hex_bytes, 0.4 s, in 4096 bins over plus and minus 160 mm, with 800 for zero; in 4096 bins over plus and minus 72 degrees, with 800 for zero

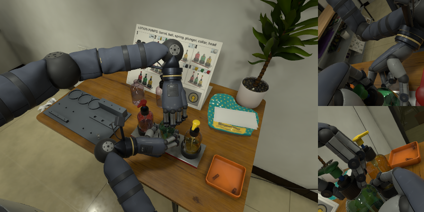R 23 521 377, 47 35 81, 87 0 -50, 53, tips 15 12 124, 23 79 125, 6 80 125, -10 43 56, -22 42 51. L 24 465 380, 0 100 -1, -4 1 100, 20, tips 16 -29 124, 20 -67 126, 3 -62 125, -13 -57 121, -28 -59 109. Base. Camera 604, -1 72 69, 100 1 0

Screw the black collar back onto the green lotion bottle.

8008008008008008009A58008008008008008008008008008008008008008008008007F67F38077F891FC077E09958997FF6CD85E7F977C82F8007D98007FF7D9800800800800
